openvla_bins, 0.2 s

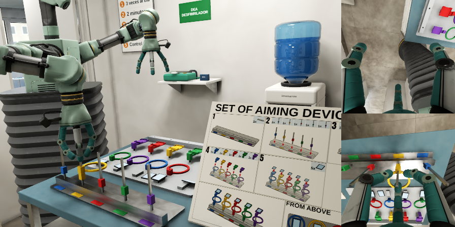R -264 119 872, 7 98 17, -34 -14 93, 28, tips 0 -22 147, 19 11 146, -19 11 147. L -85 -203 1425, 6 98 21, 6 21 -98, 142, tips 0 82 147, 71 -41 147, -71 -41 147. Base. Camera 407, -6 -98 -21

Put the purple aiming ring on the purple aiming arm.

134 104 136 128 127 128 52 128 128 128 128 128 128 128 128 128 128 128 128 128 128 128 255 128 128 128 128 128 128 128 128 128 128 128 128
